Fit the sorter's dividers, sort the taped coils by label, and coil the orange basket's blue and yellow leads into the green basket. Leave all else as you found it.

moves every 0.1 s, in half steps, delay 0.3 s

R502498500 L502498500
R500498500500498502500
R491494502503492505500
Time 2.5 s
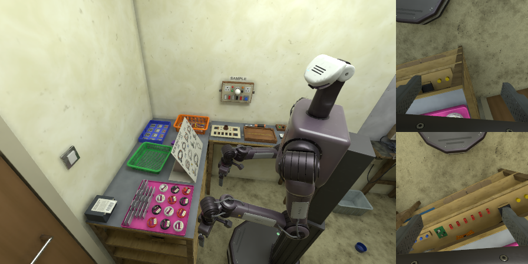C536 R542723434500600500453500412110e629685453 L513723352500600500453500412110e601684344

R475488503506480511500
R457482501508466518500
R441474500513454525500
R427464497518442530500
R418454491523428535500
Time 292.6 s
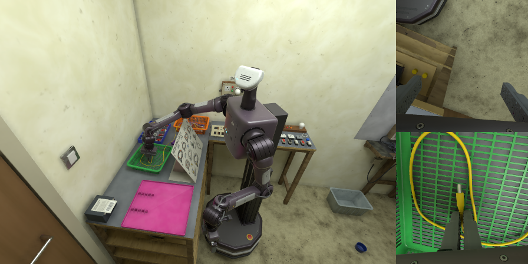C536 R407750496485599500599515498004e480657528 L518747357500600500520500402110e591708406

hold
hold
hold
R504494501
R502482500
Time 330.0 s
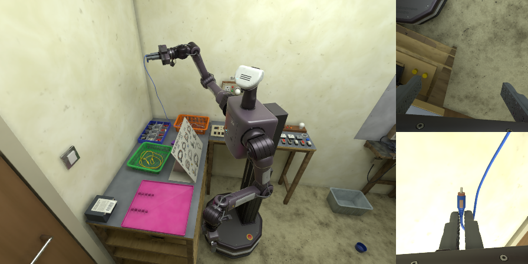C536 R423565524407507464533560427007e515621579 L518747357500600500520500402110e590708406

R476452401514492509500
R477460414512496511500
R484470439508498510500
R491480465507500508500
R499490487
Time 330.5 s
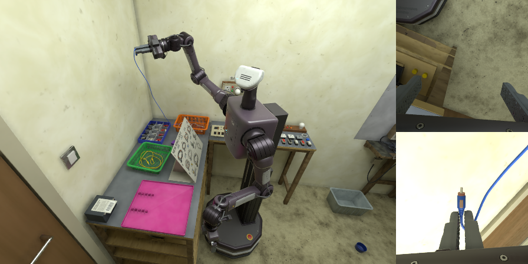C536 R417551496411507456536572440007e499607563 L518747357500600500520500402110e591708406

hold
hold
hold
hold
hold
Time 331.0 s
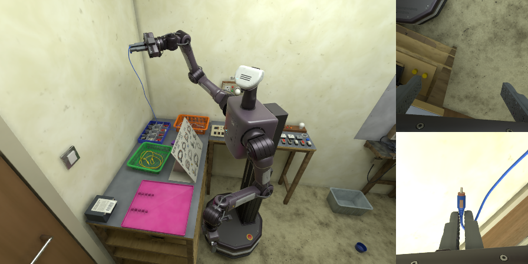C536 R415549492410505456533574442007e498605559 L518747357500600500520500402110e591708406

hold
hold
hold
hold
hold
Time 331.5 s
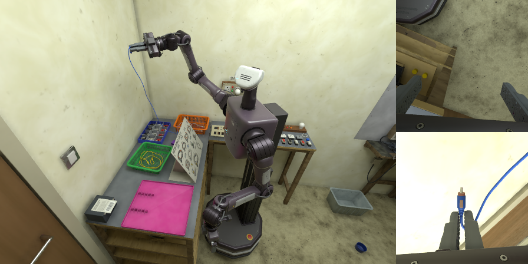C536 R415549492410506456533574442007e498605559 L518747357500600500520500402110e591708406

hold
hold
hold
hold
hold
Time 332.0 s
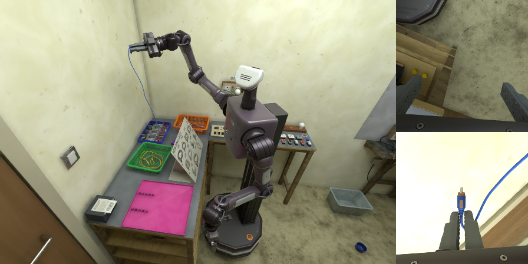C536 R415549492410506456533574442007e498605559 L518747357500600500520500402110e591708406

hold
hold
hold
hold
hold
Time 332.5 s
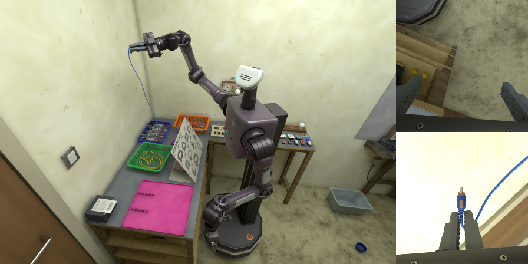C536 R415549492410506456533574442007e498605559 L518747357500600500520500402110e591708406

hold
hold
hold
hold
hold
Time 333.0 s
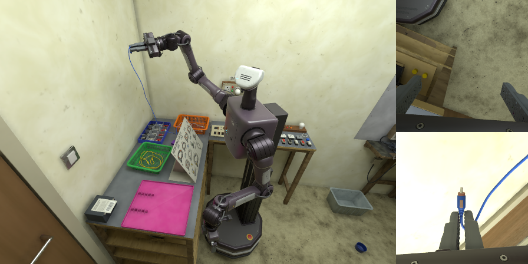C536 R415549492410506456533574442007e498605559 L518747357500600500520500402110e591708406

hold
hold
hold
hold
hold
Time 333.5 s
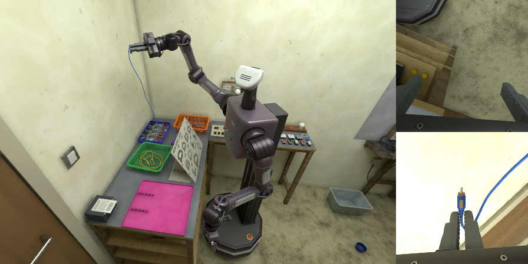C536 R415549492410506456533574442007e498605559 L518747357500600500520500402110e591708406

hold
hold
hold
R509512504496502497500
R516530512495504495500
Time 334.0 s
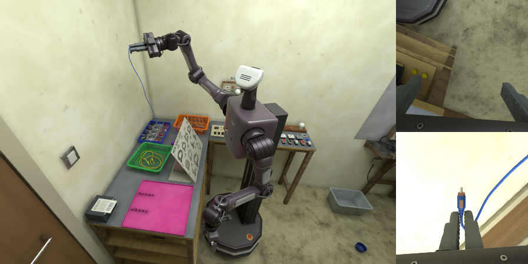C536 R415549492410506456533574442007e498605559 L518747357500600500520500402110e591708406

R524556523493510492500e517528534
R527580536494516491500e526536544
R517594544496520489500e526542544
R502598549500520490500
R484600550502520488500
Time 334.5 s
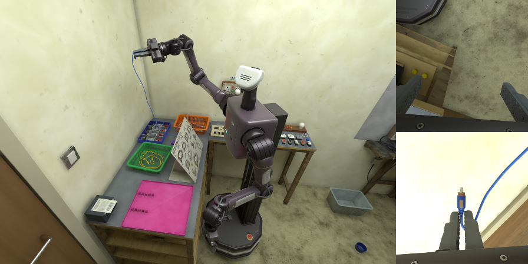C536 R419561497408508463532570436007e502611567 L518747357500600500520500402110e591708406

R468596546500520488500
R455596540501518486500
R451594531499514484500
R447594518498512481500
R443594507498510481500e482510488
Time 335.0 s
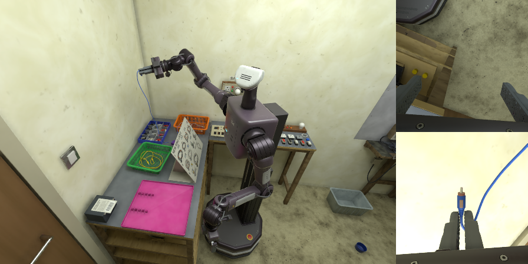C536 R413589510404519481527566430007e507621575 L518747357500600500520500402110e590708406

R444594494498508479500e473508480
R448594483497506477500e465508472
R455598472497504477500e465508470
R463598464498502479500
R474598460498500479500
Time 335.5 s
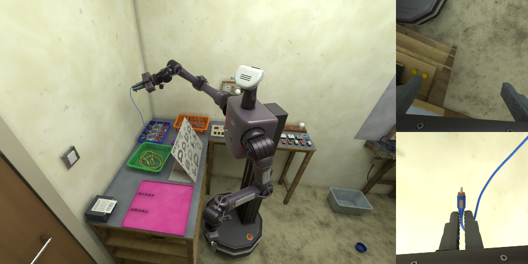C536 R397616511408538488534558426007e501625571 L518747357500600500520500402110e591707406

R480600457499498477500
R489602455501496478500
R496602452504494480500
R502602451508490481500e474514468
R506602450512484482500
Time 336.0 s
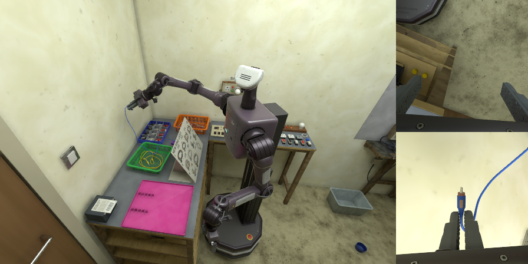C536 R389645500419557487546549426007e492629562 L518747357500600500520500402110e591707406

R509600449515478485500
R511598445517472485500
R523586437521466488500
R541576429525460489500
R563560433526456491500
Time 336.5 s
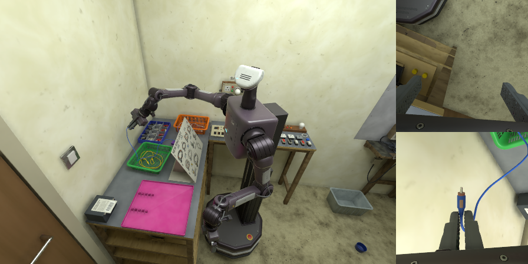C536 R389674486432571482566548442007e486635553 L518747357500600500520500402110e591707406

R585552444526454491500e492498488
R599544467528452494500 Le496504497
R604540493531448496500
R599540527531448498500
R586542557533448499500
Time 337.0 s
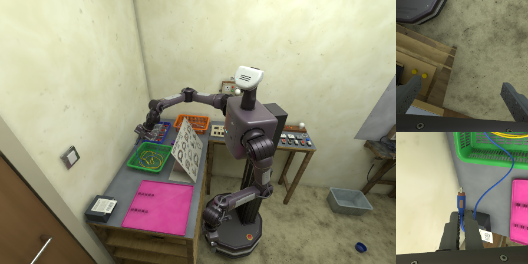C536 R408692470448582477585551488007e484636549 L518747356500600500520500402110e591708406

R558536584535448499500
R534534601537450500500
R522530609536452501500
R516526610535454501500
R514526611533454501500
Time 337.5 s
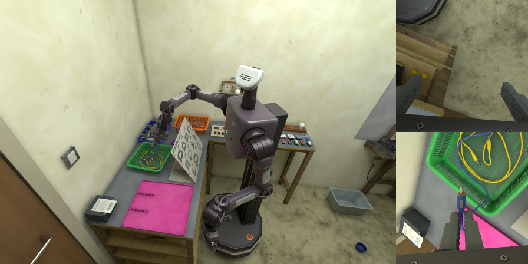C536 R427703487459590482577544546007e493636563 L518747357500600500520500402110e590708406

R514526611533456499500
R512526611531456496500
R500528606529454496500
R476532595528452494500
R449534577526450493500e475494483
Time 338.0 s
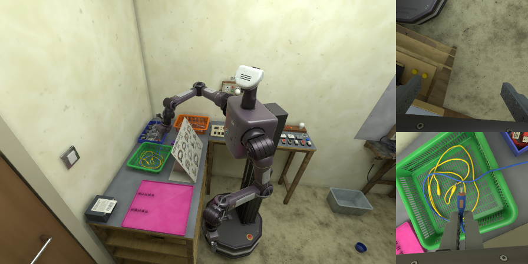C536 R431711518466594494547523585007e505636575 L518747357500600500520500402110e590708406

R429532548522450492500e453496462
R415528523520452494500
R412530510520450502500
R407530503520446512500
R411532488521444517500
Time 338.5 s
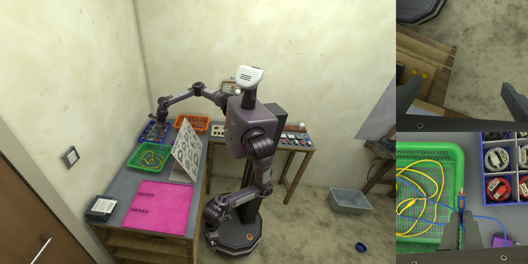C536 R416720537474597501503500600007e498636568 L518747357500600500520500402110e590708406

R421536465523442517500
R450534436521440508500
R483530413517440497500
R505528405516442493500
R517528408514442493500
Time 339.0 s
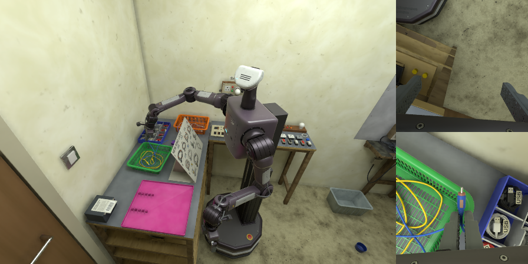C536 R393731528464593502447478582007e485640552 L518747357500600500520500402110e591708406

R525532417514444493500
R530536426514446491500
R533540439512448490500
R537542450512450490500
R533536468509460494500
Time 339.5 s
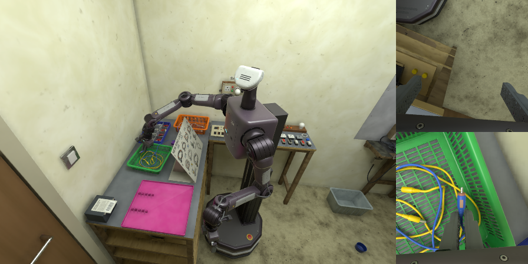C536 R397740507471596498414475544007e479642538 L518747357500600500520500402110e591708406

R526526481507474495500
R516512493503486496500
hold
R502498502
R502498500
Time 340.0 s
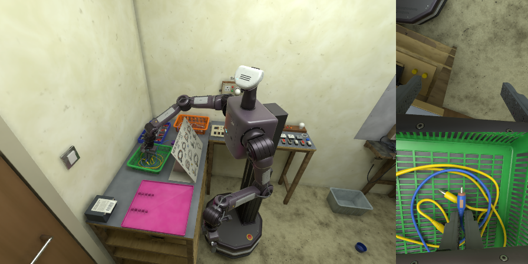C536 R404749499478598497403479511007e478644531 L518747356500600500520500402110e591708406

R502498500500502500510
hold
hold
hold
hold
hold
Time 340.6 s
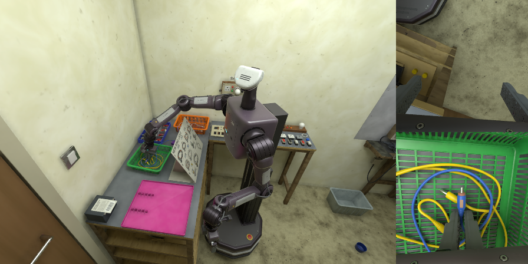C536 R404749499478598497403479512007e478644531 L518747357500600500520500402110e591708406

R502496500
R502482500
R504464501
R504438501e500462512
R505416505500502500500e502450519
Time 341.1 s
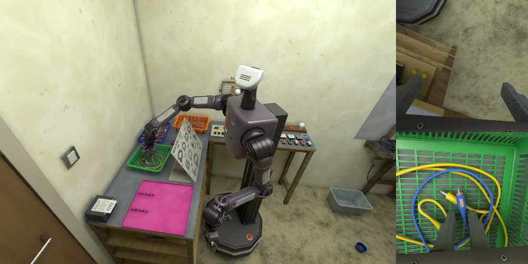C536 R404748499478598497403479512017e478643532 L518747357500600500520500402110e591708406

R513410533496510497500e511448543
R525420565493520494500
R536440591491530492500
R543462607492538490493
R544480613490544490500
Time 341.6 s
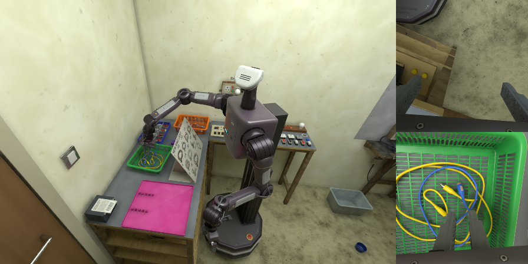C536 R406728504479598497404480518017e481630544 L518747356500600500520500402110e591707406

R542490613488548491500
R541496615487550493500
R541502615489552496500
R546504612490554498500
R551502609490554498500
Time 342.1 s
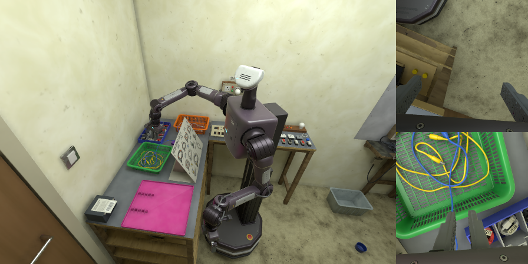C536 R417721534485599493418491556009e496630566 L518747357500600500520500402110e590707406

R558502606490552500500
R562504605491550502500
R564504603493548503500
R567504602493544503500
R575504591495538503500
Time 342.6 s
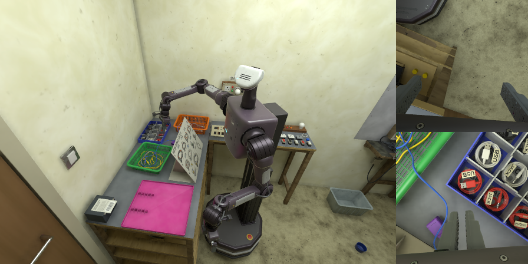C536 R431722565482598491456500590009e517633582 L518747357500600500520500402110e590707406

R588502580497534504500e597518522
R604500558500528502500e607524518
R616498541500522500500e617526508
R617496535502518498500e611522499
R619498535503514496500e602512491
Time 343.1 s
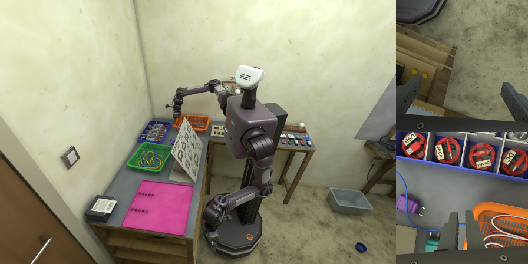C536 R453724591477597495493504600009e544638590 L518747357500600500520500402110e590708406

R620506533502512492500e591508484
R620514531503510486500e573490484
R617530524503508478500e543472491
R606548520501506474500e515476497
R565570510499504477500e480492506
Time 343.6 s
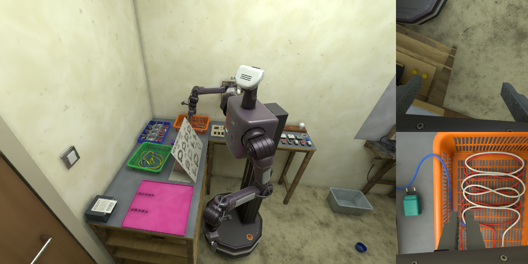C536 R486725601480598500509502600009e572641586 L518747357500600500520500402110e590708406

R524584501497502483500e450504514
R504568499500500490500e455506511
R500540498
R502516498
hold
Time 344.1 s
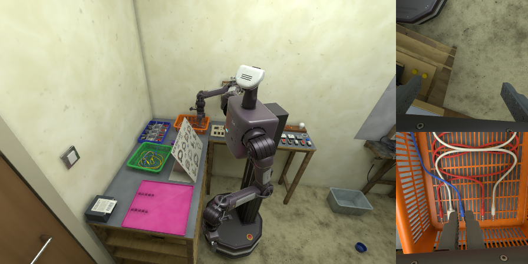C536 R504742604500600500513500599009e567639588 L518747357500600500520500402110e590708405

hold
hold
R500498498
hold
R501498496
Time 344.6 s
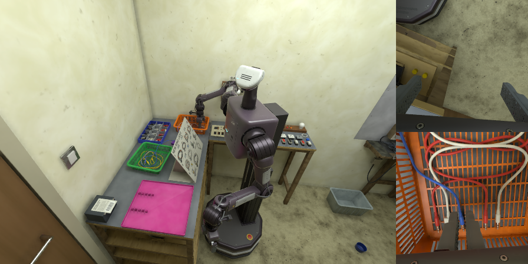C536 R504746604500600500513500599009e566639588 L518747357500600500520500402110e590708406

R501498496
hold
hold
R500508498500494500500
R501518496500488500500
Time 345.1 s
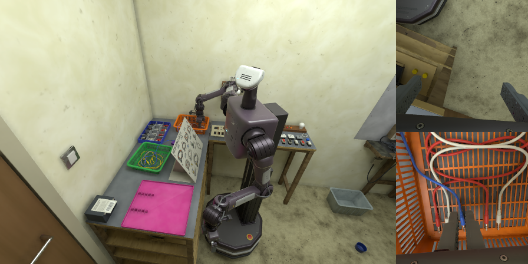C536 R504746604500600500513500599009e566639588 L518747357500600500520500402110e590708406

R503522496
R502520498
R502518500
R502514498
R504510499500498500500
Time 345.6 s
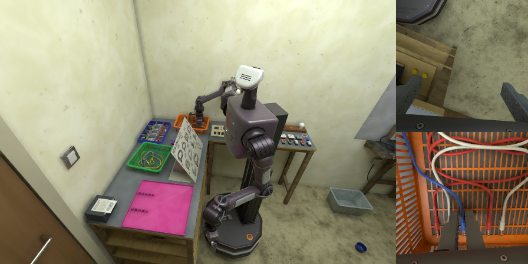C536 R504751603500600500507500600009e563639589 L518747357500600500520500402110e590708406

R504510499500498500491
R504510499500500500500
hold
hold
hold
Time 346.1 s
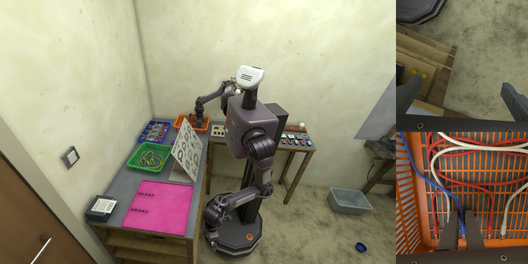C536 R503751603500600500507500600004e561639589 L518747357500600500520500402110e590708406

hold
hold
hold
R506500501
R506494501e511506498
R504490501
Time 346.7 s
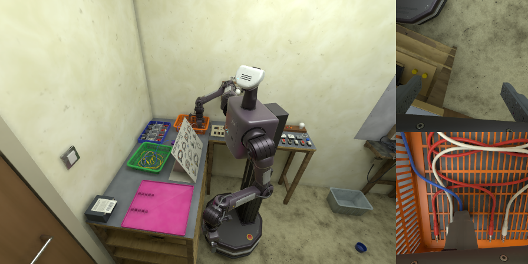C536 R503752603500600500507500600000e561639589 L518747356500600500520500402110e590708406

R502486498500500500510
R503488496500500500500
hold
hold
R502498500
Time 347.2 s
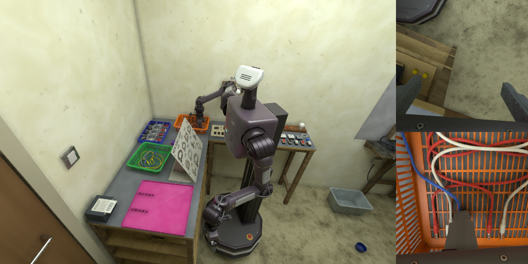C536 R504750604500600500507500600000e564639589 L518746357500600500520500402110e590708406

hold
hold
hold
R511498498500500500490
R518500500
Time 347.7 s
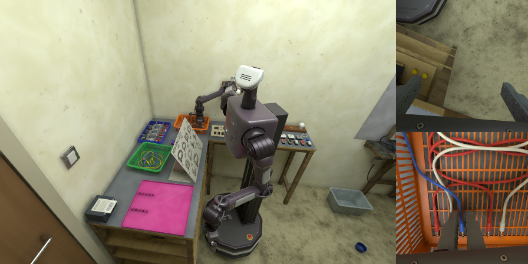C536 R504750604500600500507500600010e564639589 L518747357500600500520500402110e590708406

R520502500
R518502500
R512504500
R506506499
R502506500
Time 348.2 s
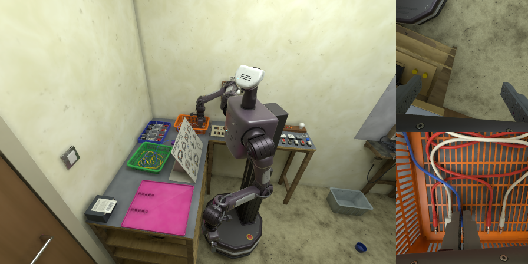C536 R507750604500600500507500600000e566639588 L518747357500600500520500402110e590708406

hold
R502502502
R501502506
R502502511
R504502511
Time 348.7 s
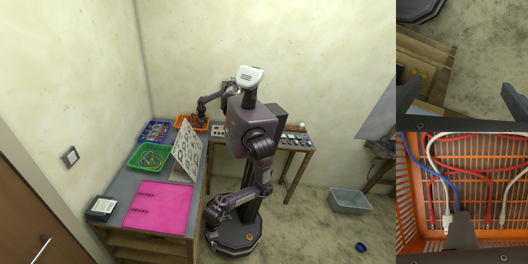C536 R508751604500600500507500600000e566639588 L518747357500600500520500402110e590708406

R504502509
R504500509
R501494504
R496488499502500500510
R489486492
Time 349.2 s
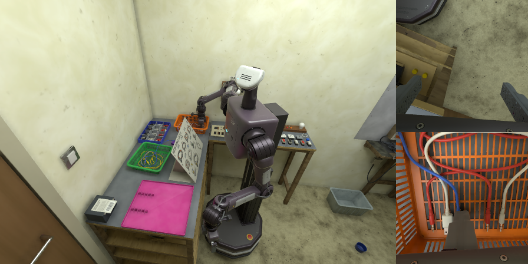C536 R508751606500600499507501600000e565638588 L518747357500600500520500402110e590708406

R486488489e498506500
R488494489
R495498495
hold
hold
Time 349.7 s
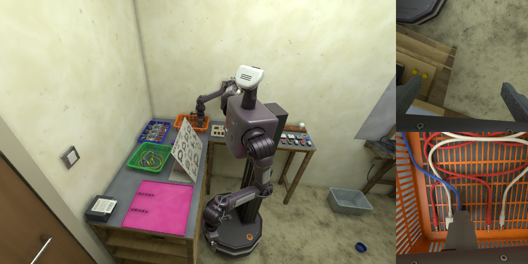C536 R505749605500600500507500600010e565639588 L518747357500600500520500402110e590708406

R500498498
hold
R500498498498500502500
R499498494487500501500
R496498491477500501500
